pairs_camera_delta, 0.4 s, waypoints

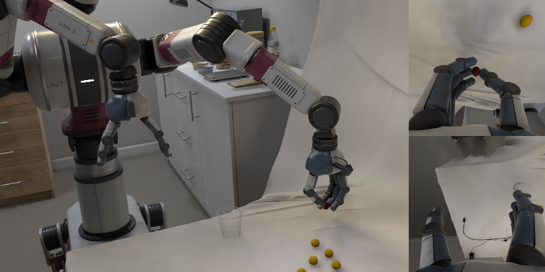R -161 40 1103, 8 94 32, 95 -17 27, 126, tips 0 -75 145, 23 74 147, 0 74 147, -23 74 147. L 303 166 1211, 8 95 31, -95 17 -27, 11, tips 0 13 144, 23 -9 145, 0 -16 147, -23 -9 145. Camera 622, -8 -94 -32

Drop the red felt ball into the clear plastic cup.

R: position x=+0 y=+0 z=+0 | L: position x=-73 y=-42 z=-24 rotation rx=-0.8 ry=-0.9 rz=+2.9 grip=-11 thumb thumb_x=+0 thumb_y=-5 thumb_z=-2 index index_x=+0 index_y=+0 index_z=+0 middle middle_x=+0 middle_y=+10 middle_z=-3 ring ring_x=+0 ring_y=+0 ring_z=+0
